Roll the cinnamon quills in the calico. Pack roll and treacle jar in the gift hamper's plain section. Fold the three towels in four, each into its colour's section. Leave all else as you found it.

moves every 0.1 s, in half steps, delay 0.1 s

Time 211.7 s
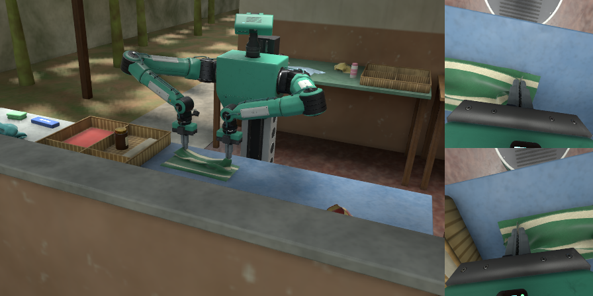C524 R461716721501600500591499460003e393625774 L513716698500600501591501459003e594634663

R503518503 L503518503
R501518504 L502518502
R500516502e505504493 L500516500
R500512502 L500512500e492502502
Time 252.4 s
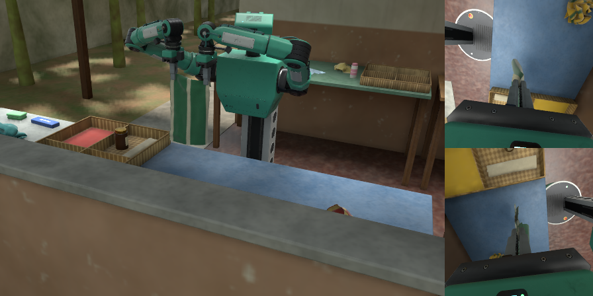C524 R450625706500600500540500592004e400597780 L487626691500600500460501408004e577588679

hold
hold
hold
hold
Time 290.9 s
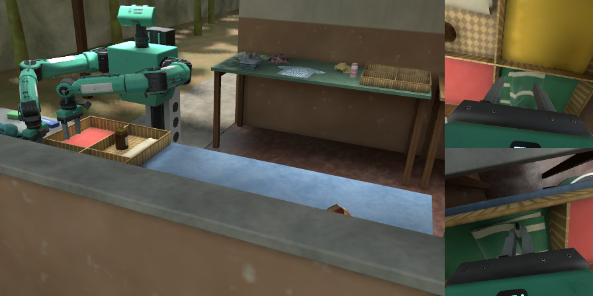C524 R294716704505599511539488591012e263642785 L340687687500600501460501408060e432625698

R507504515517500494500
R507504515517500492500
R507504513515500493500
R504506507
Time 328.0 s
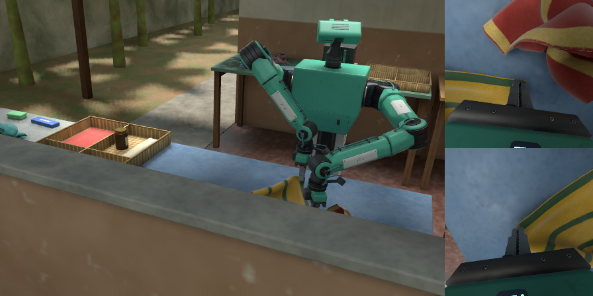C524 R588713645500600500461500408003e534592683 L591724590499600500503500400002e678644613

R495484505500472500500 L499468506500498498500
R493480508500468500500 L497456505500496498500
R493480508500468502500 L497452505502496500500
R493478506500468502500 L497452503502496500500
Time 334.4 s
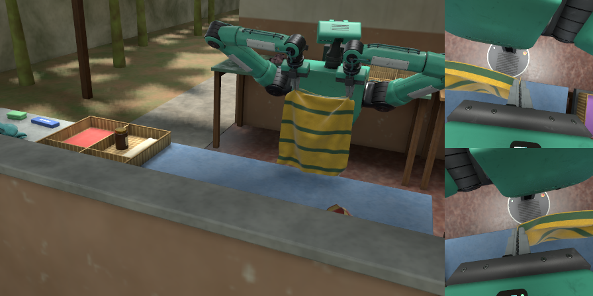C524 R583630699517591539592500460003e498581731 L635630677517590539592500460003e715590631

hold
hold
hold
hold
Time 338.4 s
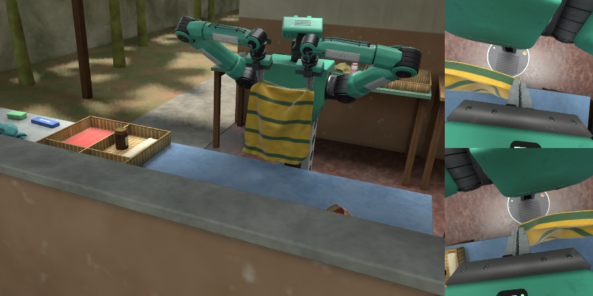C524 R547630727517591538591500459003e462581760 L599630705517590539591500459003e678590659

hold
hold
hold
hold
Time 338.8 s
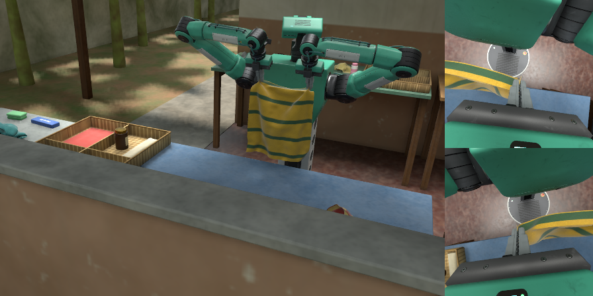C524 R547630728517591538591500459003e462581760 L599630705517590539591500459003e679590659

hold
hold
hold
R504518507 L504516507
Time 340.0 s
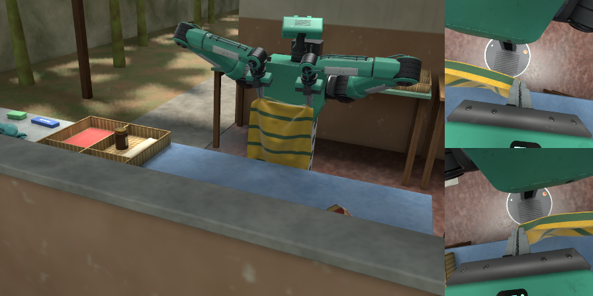C524 R549654730517591539592500460003e460587754 L601654707517591539592500460002e678599654

R498572500e496528472 L500570500
R498570500e496528472 L500570500
R498570500e498528472 L500570500
R500570500e500528471 L500570500
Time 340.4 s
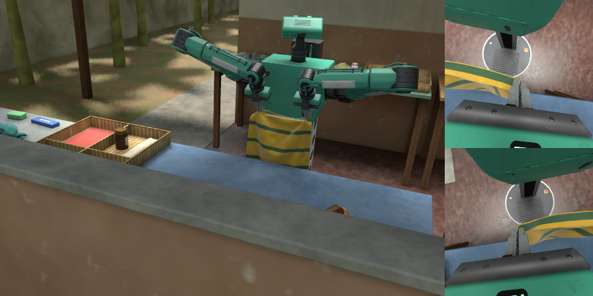C524 R548670730517591539592500460003e460593748 L601670707517591539592500460002e676606650

R499566496e500530471 L499564496
R492544483e500522480 L494542483
R487520470496500501500 L487520470497500503500
R484510465 L484512465
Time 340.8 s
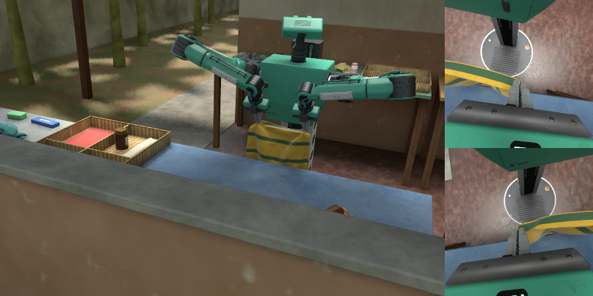C524 R547681726517591538592500460003e460598743 L599680703516591538592500460002e674611648

R484510463497500503500 L484510463496500501500e495502497
R486510462497500503500 L484510463496500501500
R486510462496500501500 L484510463494500501500
R484510463496500501500 L484510463
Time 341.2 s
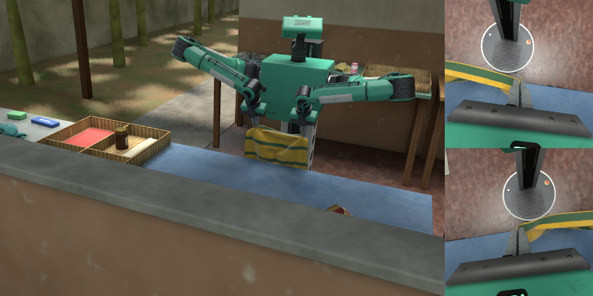C524 R543683717516592536592500460003e459600741 L596683694516592536592500460002e673612647

R481510461495500503500 L482510463497500503500
R480510453493500504500 L478510454495500503500
R478508445493500504500e508504488 L476508444491500504500
R476508438491500504500e509504486 L472506438491500504500e487500499
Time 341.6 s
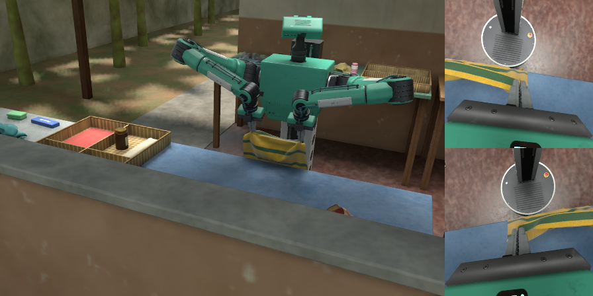C524 R538686707514594532592500460003e460602739 L591685684514594532591500459002e671614646

R476508438491498504500e509506484 L472506438491500504500e485498497
R475508440491498504500e507506484 L474508438491498504500e485502495
R472506438491500504500e507508484 L474510438491498504500
R475508440491500504500e507508484 L475508440491500504500
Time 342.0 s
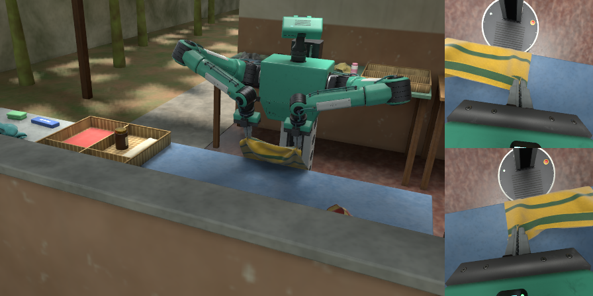C524 R533687692511596526592500460003e461603736 L585687670511596527592500460002e669614645

R475510442491500504500e509510484 L475504440491500504500
R475508442491500504500e509510484 L475504440491500504500
R475506442491500504500e508510482 L475508440491500504500
R476502444491500504500e509508484 L476506444491500504500
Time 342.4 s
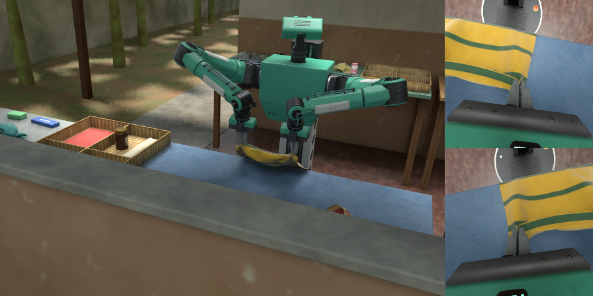C524 R527690679509598520592500460003e463604733 L579689656509598521592500460002e665615645

R476502448491500504500e509506486 L476504448489500504500
R477502452491500504500e507506486 L477502452489500504500
R477500452491500504500e507508484 L479500451491500504500
R477500450491500504500e509508484 L479502451491500504500
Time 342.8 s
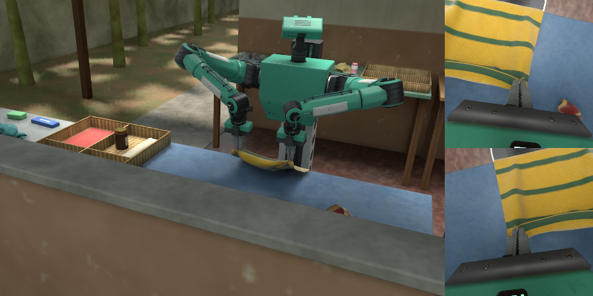C524 R521690668506599514592500460003e465605730 L574690644506599514591500460002e661616644

R477502450491500504500e511508483 L479502451491500504500
R479502451491500504500e511510483 L479500451491500504500
R479500451491500504500e511510483 L479500449491500504500
R480500453493500504500e512512481 L482502453492498502500
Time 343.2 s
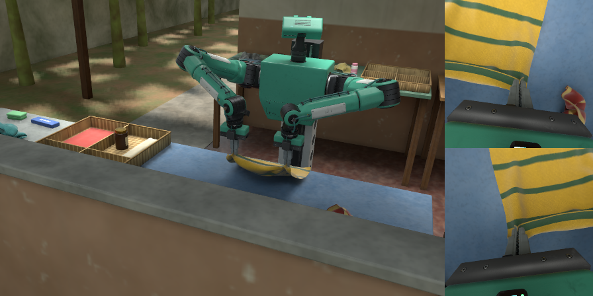C524 R516691656503600508592500460003e467607727 L569691633503600507591500459002e657617643

R480502455494500501500e514514479 L482504457494498501500
R482504457494498501500 L480504457495500503500
R482504457495500503500 L479504458495500503500
R480504457495500503500 L481502459
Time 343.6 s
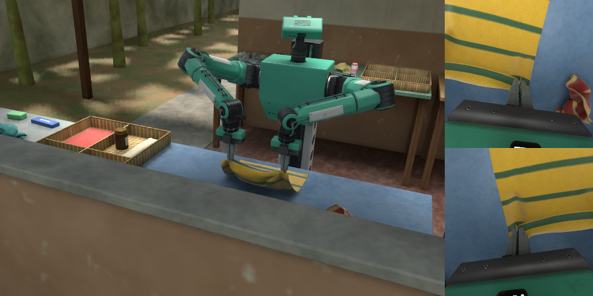C524 R512692646502600504592500460003e470610723 L564692623501600504592500460002e653619643

R479502458 L483502459494500501500
R481502459494500501500 L483504459495500503500
R485502460e520512477 L483506461495500503500
R493500475e517506482 L491502477
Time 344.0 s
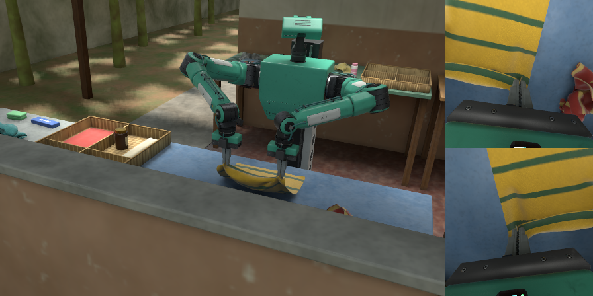C524 R508693636501600501592500460003e473612719 L560693613500600501592500460002e648621642

R499498494498500502500e509506492 L499500494
Le492500502
hold
hold
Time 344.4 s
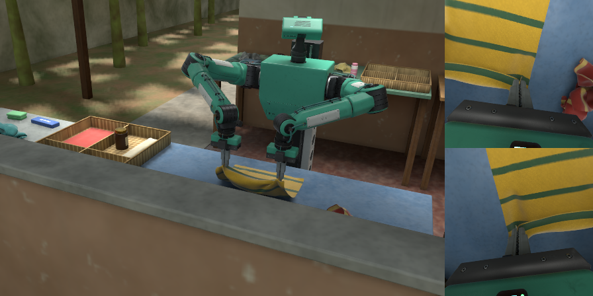C524 R508693635500600500592500460003e473613719 L560694613500600500592500460002e647621642

hold
hold
R500498502
R498498502 L498496502
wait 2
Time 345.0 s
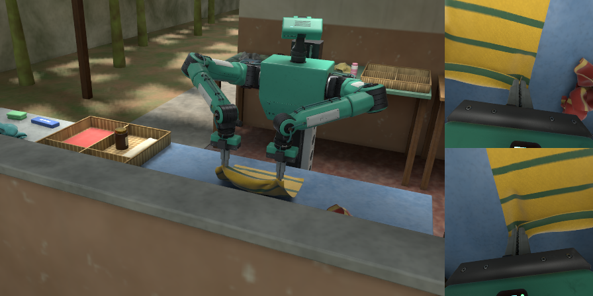C524 R507693635500600500592500460003e473613719 L560693612500600500592500460002e647621643

hold
R509500523 L509498523
R518500543 L518498543
R522498553 L521496551
R522498553e485486517 L519496551
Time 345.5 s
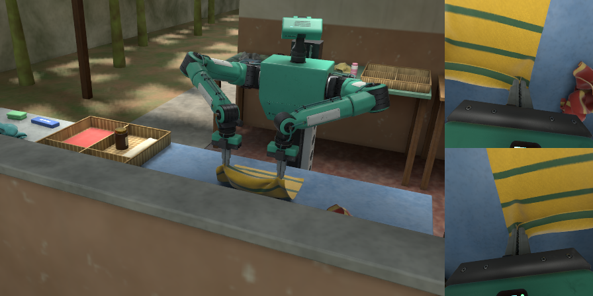C524 R509693641500600500592500460003e470611722 L562693618500600500592500460002e652619643

R521502551e487486517 L519498551
R519502549e487490517 L519500549
R518510543500498498500e488500513 L518508543
R514516538 L517514539
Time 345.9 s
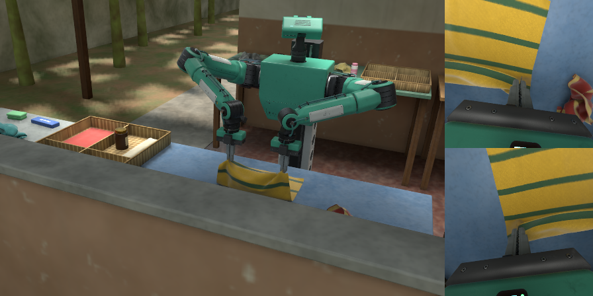C524 R514694652500600500592500460003e467608727 L566694629500600500592500460002e657618643

R514520536 L514520538
R514520538 L514522536
R514520538 L515520533
R514520538 L516518535e506502501
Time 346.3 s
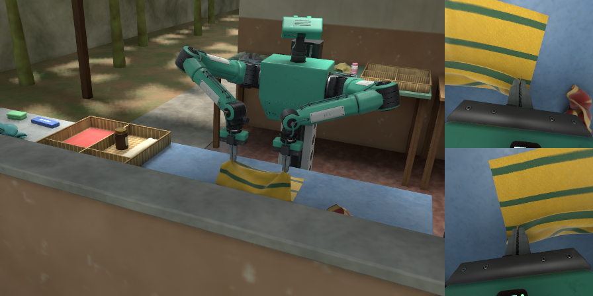C524 R517699659500600500592500461003e465608729 L569698636500600500592500460002e660619643

R514520536e498500502 L516520537
R514518536 L516520535
R515520533 L515522532
R515522532 L515522530
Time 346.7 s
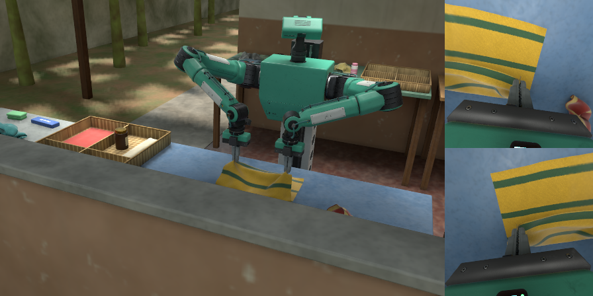C524 R520704667500600500592499461003e464608730 L573703644500600500592500460002e662620643

R513522530 L513522530
R510522528 L513520530
R511522530 L511522532
R513522530 L512522534
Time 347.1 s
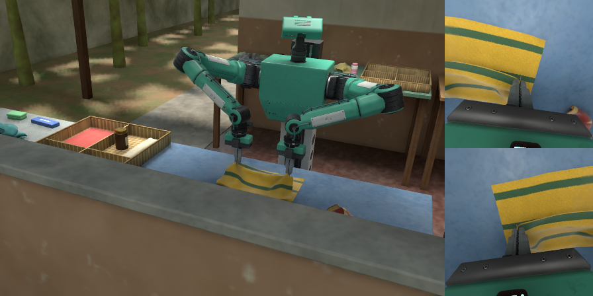C524 R523709673500600500592499461003e463610730 L576708650500600500592500460002e663622643

R513522530 L513522532
R514522528e504504491 L512520528e498506498
R510512516 L508512517
R504502507
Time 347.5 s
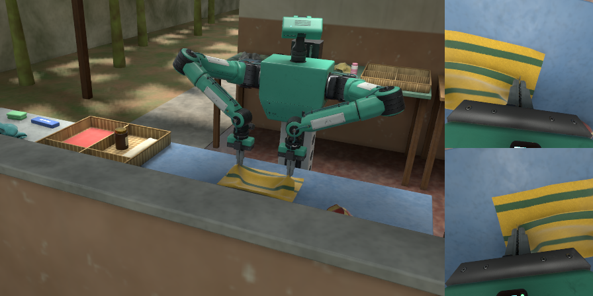C524 R525714679500600500592499461003e464610729 L578713656500600500592500460002e663623643

hold
L500498502
R500498502 L501500504
R504504511 L504506511
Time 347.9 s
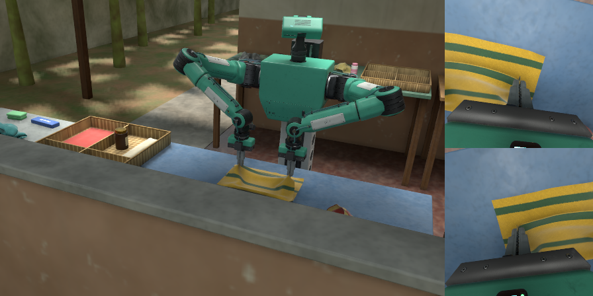C524 R526714679501600500592499461003e463611729 L578713656500600500592500460002e663623642

R507510521 L506512519
R507514525500502500500 L507514521
R509514525e494524499 L509514523
R509514525e490532500 L509516523
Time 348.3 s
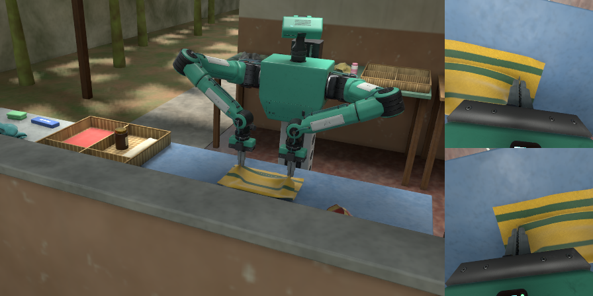C524 R527717684500600500592500460003e463613729 L580717660500600500592500460002e663625642

R507514523e490528500 L509516521
R507510521e494518499 L506510519502502498500
R509506521502502500500 L506506517
R509502521 L508504517
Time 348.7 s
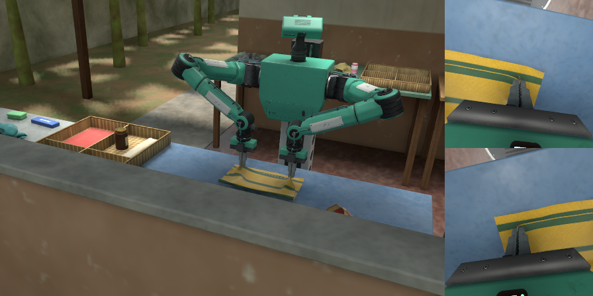C524 R529720688501600500591500459003e461616730 L581719664501600501591500459002e662626642

R509502521 L508502517
R508502519 L506502517498502500500
R508504517500502502500 L505504515
R504506509 L504506509
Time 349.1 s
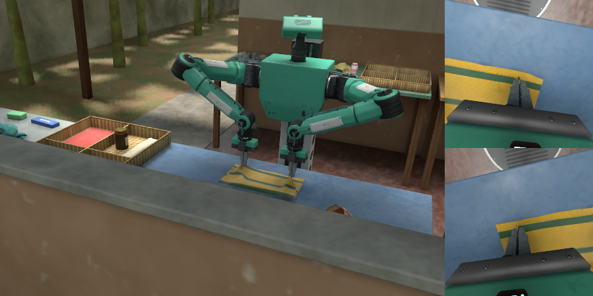C524 R530720692500600501591500458003e461617729 L582720668501600500591499458002e662627642

R503508503500500500500 L501508504
R502510502 L500510502
R502510502 L498510502
R502510500 L498510502
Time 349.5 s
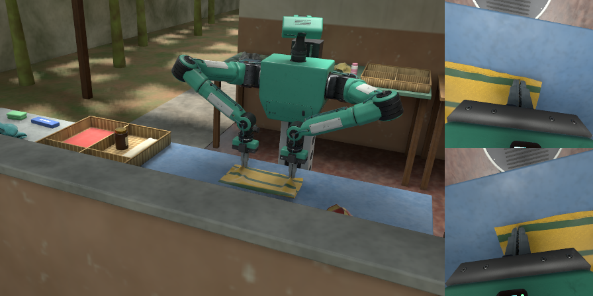C524 R531723692500600501591500458003e461618728 L582723668501600500591499458003e662628642

R500508500 L498508502
R500504502
L500502502
hold
hold
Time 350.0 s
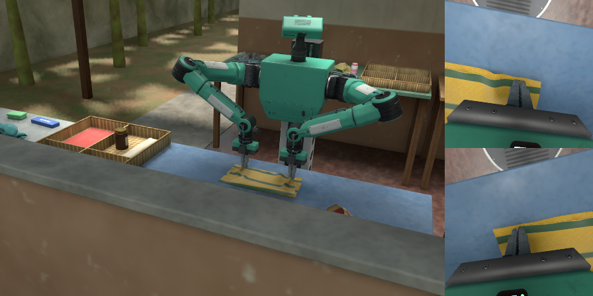C524 R531724692500600501591500458003e461619728 L582724668501600500591499458002e661629641

R500496500
R500492500498500500500 L500502502502500502500
R500492502
R502492502 L503504503
R504494499 L505504503
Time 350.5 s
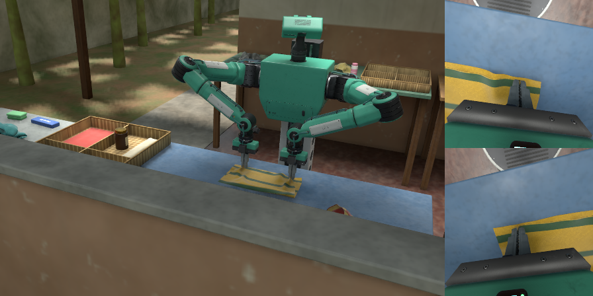C524 R531723692500600500591500458003e461618728 L582724668500600501591501458002e662629641

R504498499500498500500 L507504503
R506500499 L509504502
R508500498 L509504502
R506502501 L509504502e498496500
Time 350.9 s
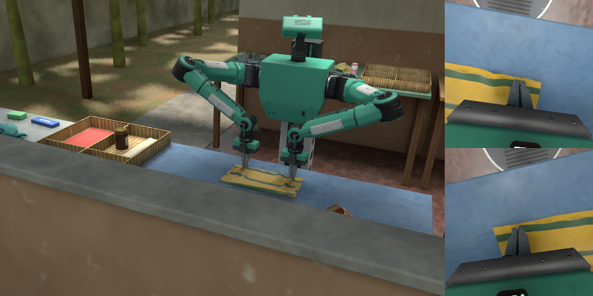C524 R532723691500600500591500459003e462619727 L583724668499600501591501458002e663629642

R502504502 L508504500
R500506502 L506504501
R500508502 L506504501
hold
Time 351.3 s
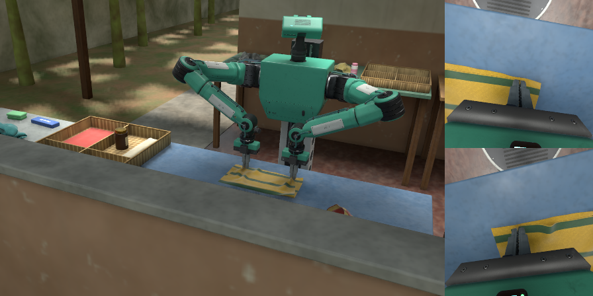C524 R532724691500600500591500459003e462620727 L584724668499600501591501458002e664628642

hold
hold
hold
hold
L504502501
R500502502
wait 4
R500502502500500500514 L504502501500500500514
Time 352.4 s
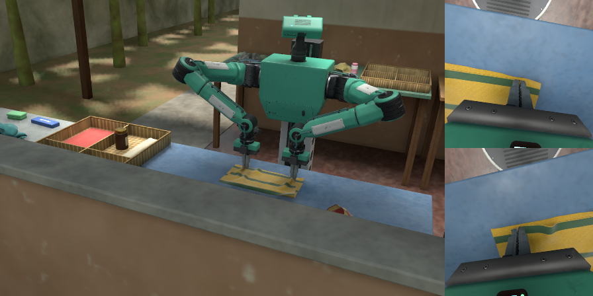C524 R532724691500600500591500459003e462620727 L584724668499600501591501458002e664628642

R498502502500500500507 L506502499500500500507
R497502503 L508502498
R493502506500500500506 L510502498500500498506
R491502506500500500512 L510502498500500498512
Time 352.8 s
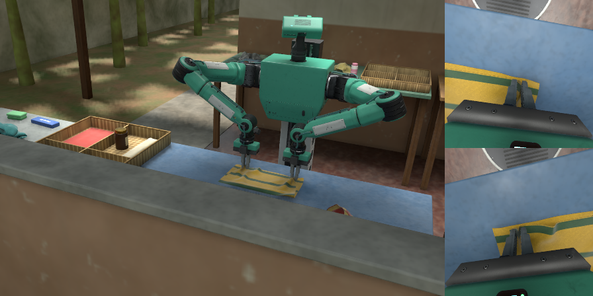C524 R532724692500600500591500459015e462620727 L585724667499600501591501458015e665628642

R493502506 L508502498
R493502504500500500506 L510504498500500500506
R493502504 L510502498
R493502506500500500506 L510502498500500498505
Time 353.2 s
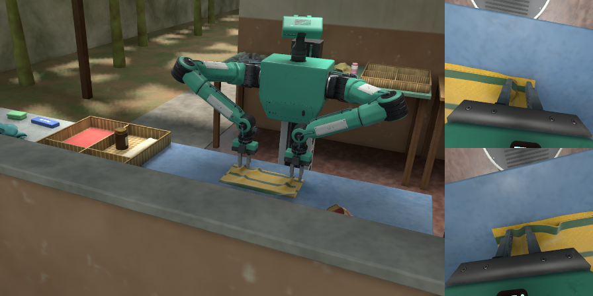C524 R530724692500600500591500459027e460620729 L587724667499600501591501458028e667628642

R493502506 L510502498
R493502506500500500506 L510502500500500498506
R491502506 L512502497
R491502506500500502506 L510502498500500500506
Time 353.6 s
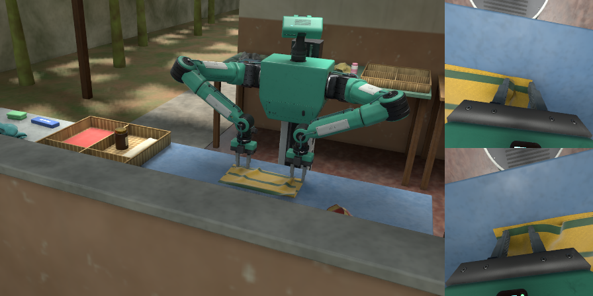C524 R529724693501600500591499459039e459620730 L589724666500600500591501458039e669628643

R493502506 L510502498
R493502506 L510502498
hold
hold
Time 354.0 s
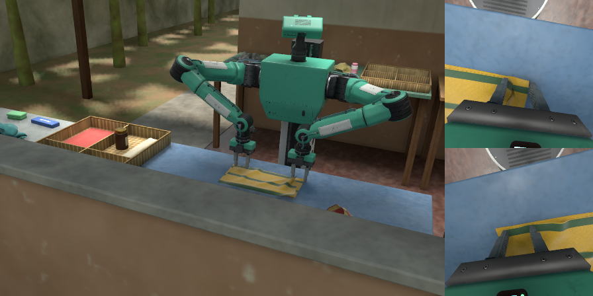C524 R528724694500600500591500459045e459620731 L590724665499600501591501458045e671628643

R498502502500500500500
hold
hold
R498494502 L504494501
R498484500 L504486501499498496500
